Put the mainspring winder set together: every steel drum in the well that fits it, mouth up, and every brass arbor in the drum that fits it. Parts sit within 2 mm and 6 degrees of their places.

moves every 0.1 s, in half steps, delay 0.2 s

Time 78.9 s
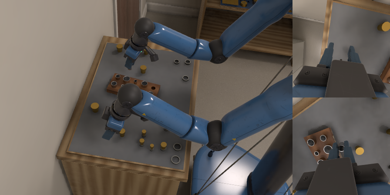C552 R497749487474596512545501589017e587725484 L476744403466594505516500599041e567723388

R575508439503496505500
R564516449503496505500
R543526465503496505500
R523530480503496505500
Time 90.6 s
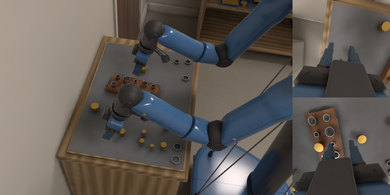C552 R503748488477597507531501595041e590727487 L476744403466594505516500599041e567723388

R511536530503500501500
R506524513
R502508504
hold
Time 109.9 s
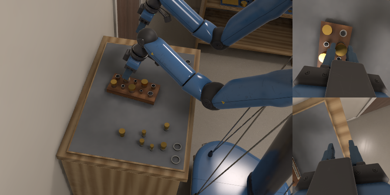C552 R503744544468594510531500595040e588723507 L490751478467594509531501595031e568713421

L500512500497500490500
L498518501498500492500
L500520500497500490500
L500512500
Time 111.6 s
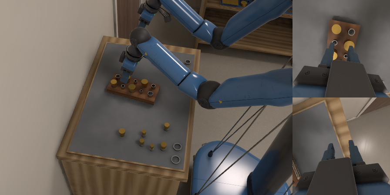C552 R503744544468594510531501595040e588723507 L489749470477597506531501595037e564711420

L497500390
L499500389
L499500389
L497502390
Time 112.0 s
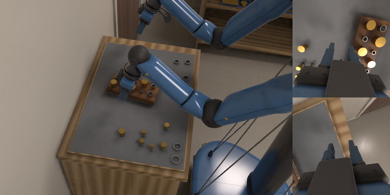C552 R503744544468594510531500595040e588723507 L488748442477597507531501595037e568721404

L497508394500500500500
L498518405
L499530434500498500500
L499536462
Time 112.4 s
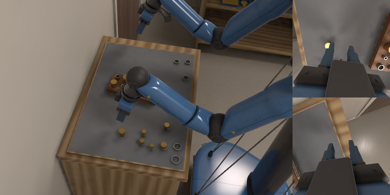C552 R503744544468594510531500595040e588723507 L488750419477597507531500595037e571725394

L501526484
L500508496500500500500
hold
hold
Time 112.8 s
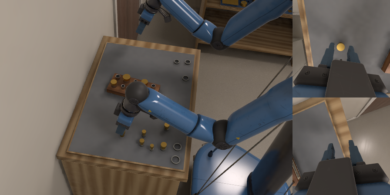C552 R503744544468594510531500595040e588723507 L487755414477597507531500595037e574726391

L500512500
L500526500
L502528499
L502524499
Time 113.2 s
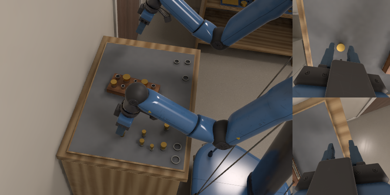C552 R503744544468594510531500595040e588723507 L487758414477597507531500595037e574727391

L500514500
hold
hold
L500498500500500500479
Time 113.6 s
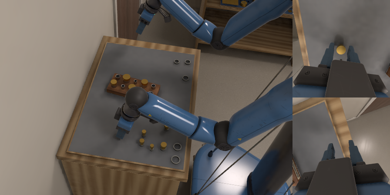C552 R503744544468594510531500595040e588723507 L487762414477597507531500595037e575727391

hold
hold
hold
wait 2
L500496500
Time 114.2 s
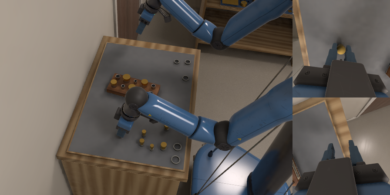C552 R503744544468594510531500595040e588723507 L487762414477597507531500595023e575727391

L501476502500500500490
L504452507
L515436522501500502500
L527432540502500504500
L540448563500500504500
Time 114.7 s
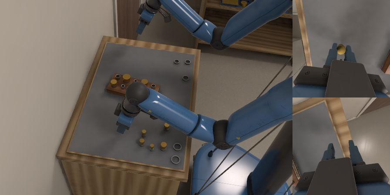C552 R503744544468594510531500595040e588723507 L489753416476597508531500595023e574726392

L549470583501500506500
L555486589503500505500
L556496591503500505500
L555500589503500505500
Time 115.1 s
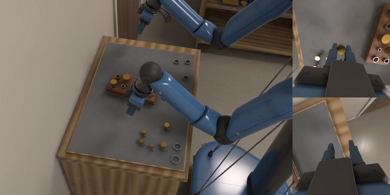C552 R503744544468594510531500595040e588723507 L497745430473596508531501595023e577727396

L554500587503502505500
L548502579503502505500
L542510567503500505500
L529518546503500505500
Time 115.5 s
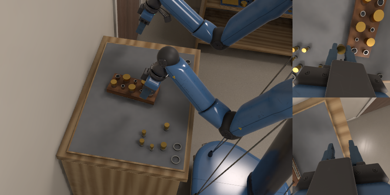C552 R503744544468594510531500595040e588723507 L509745450469594510531501595023e583728402

L516522528503500505500
L508516512
L503506501
hold
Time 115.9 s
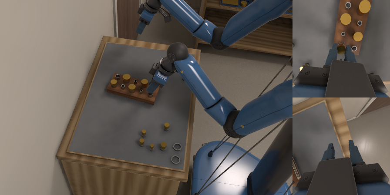C552 R503744544468594510531500595040e588723507 L515749459465593511531500595023e588729404

hold
hold
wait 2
L502504499
L502508499498500501500
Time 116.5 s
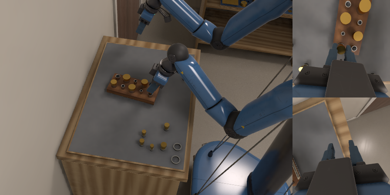C552 R503744544468594510531500595040e588723507 L515749459465593511531500595023e588730403

L504508500
L504506500499500498500
L500502500499500494500
L497504499497500490500
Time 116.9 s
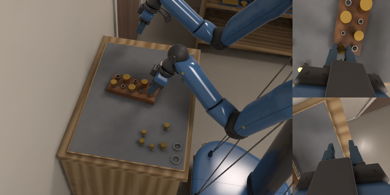C552 R503744544468594510531500595040e588723507 L516751459465593510531501595023e589730403

L497508499497500490500
L498512501497500490500
L498518501497500488500
L500520500497500490500
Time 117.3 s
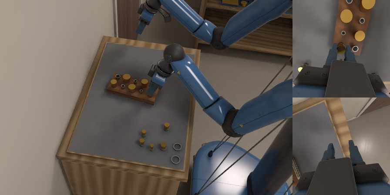C552 R503744544468594510531500595040e588723507 L515753459472596508531501595023e586729405

L500512500497500495500
hold
hold
hold
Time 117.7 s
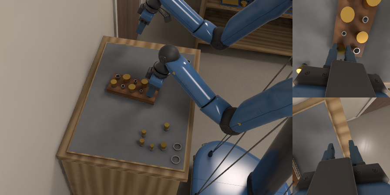C552 R503744544468594510531500595040e588723507 L515756459477597506531501595023e584728406

L502500499500500500515
L502500499500500500506
hold
hold
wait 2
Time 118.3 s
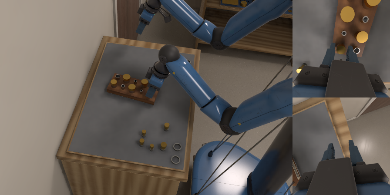C552 R503744544468594510531500595040e588723507 L515756459477597507531501595029e585728406

L499486498
L501462493
L507456468
L514470433501500502500
